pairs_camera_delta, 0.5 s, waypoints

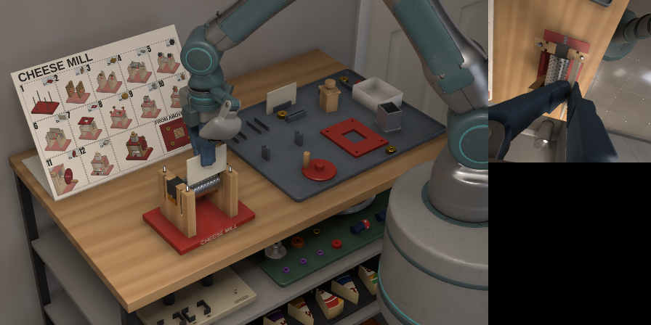R -77 -9 1669, 0 81 59, 61 47 -64, 3. Base. Camera 1165, 1 -81 -59

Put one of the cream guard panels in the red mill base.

position x=-2 y=+3 z=+1 rotation rx=+0.0 ry=-0.1 rz=+0.1 grip=-3 | base forward=+0 left=+0 turn_left=+0.0
